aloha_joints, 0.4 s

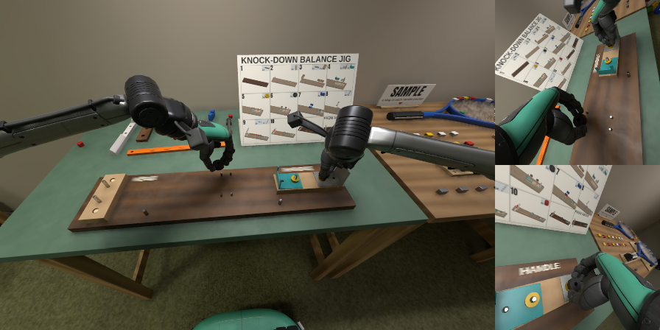R joints 83 65 -80 131 -133 102 -76, 450 -252 76, 1 0 -100, 72 -69 1, 23, tips 16 27 124, 24 65 125, 6 65 125, -10 43 56, -22 42 51. L joints 92 47 -83 116 75 -60 21, 472 34 107, 0 1 -100, -64 77 1, 23, tips 15 -27 124, 24 -64 125, 6 -66 126, -10 -41 62, -21 -40 56. Torso joints 231. Base. Head -5 38. Camera 146 -8 433, 69 -7 -72, -9 -100 1
[1.609, 0.825, -1.443, 2.027, 1.310, -1.045, 0.375, 0.24, 0.015, -0.027, 0.124, 0.024, -0.064, 0.125, 0.006, -0.066, 0.126, -0.010, -0.041, 0.062, -0.021, -0.040, 0.056, 1.452, 1.140, -1.391, 2.280, -2.323, 1.782, -1.328, 0.24, 0.016, 0.027, 0.124, 0.024, 0.065, 0.125, 0.006, 0.065, 0.125, -0.010, 0.043, 0.056, -0.022, 0.042, 0.051, 0.231, 0.000, 0.000, 0.000, -0.088, 0.662]

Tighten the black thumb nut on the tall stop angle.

[1.609, 0.825, -1.443, 2.027, 1.310, -1.045, 0.375, 0.09, 0.015, -0.031, 0.124, 0.023, -0.062, 0.125, 0.006, -0.063, 0.124, -0.010, -0.041, 0.059, -0.021, -0.041, 0.054, 1.452, 1.139, -1.392, 2.280, -2.323, 1.782, -1.328, 0.29, 0.015, 0.024, 0.124, 0.024, 0.067, 0.125, 0.006, 0.068, 0.125, -0.011, 0.042, 0.056, -0.021, 0.041, 0.051, 0.231, 0.000, 0.000, 0.000, -0.088, 0.662]
